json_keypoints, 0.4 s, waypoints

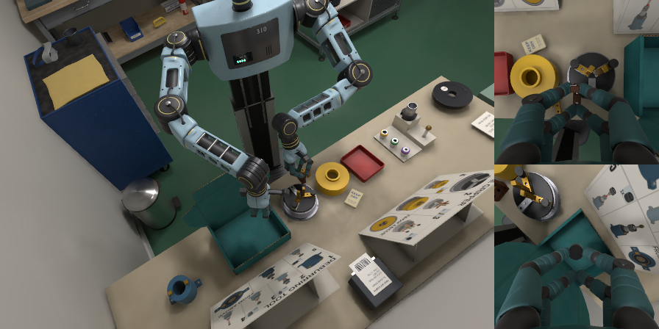R 591 -144 252, 0 0 -100, 93 -38 0, 14, tips 19 -16 130, 19 14 130, -19 6 127, -19 -5 127. L 462 40 165, 33 13 -94, 27 -96 -4, 4, tips 18 8 129, 19 -12 131, -19 -4 129, -19 4 129. Base. Camera 997 -176 1138, -55 3 -84, 27 95 -15
{"right": {"points": [590.7, -144.0, 372.2, 575.2, -137.2, 252.1, 606.7, -149.9, 252.2], "thumb": [18.6, -15.8, 130.4], "index": [18.6, 14.3, 130.2], "middle": [-18.6, 5.9, 127.1], "ring": [-18.6, -5.3, 127.1]}, "left": {"points": [423.2, 24.0, 277.7, 465.5, 28.0, 164.8, 459.0, 51.4, 165.8], "thumb": [18.3, 8.4, 129.3], "index": [18.6, -12.1, 130.9], "middle": [-18.6, -4.3, 129.3], "ring": [-18.6, 4.4, 129.5]}, "base": [0.0, 0.0, 0.000]}

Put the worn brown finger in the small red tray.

{"right": {"points": [590.6, -142.5, 372.5, 581.7, -138.3, 252.4, 600.2, -145.9, 252.5], "thumb": [18.6, -2.8, 125.4], "index": [21.6, -7.7, 119.1], "middle": [-18.6, -5.0, 121.2], "ring": [-18.6, 4.9, 121.3]}, "left": {"points": [406.2, 165.1, 286.8, 446.9, 168.5, 173.6, 443.0, 188.1, 174.5], "thumb": [18.5, -24.7, 104.1], "index": [18.6, 36.9, 82.9], "middle": [-18.6, 38.5, 83.1], "ring": [-18.6, -38.4, 83.3]}, "base": [0.0, -0.1, 0.000]}
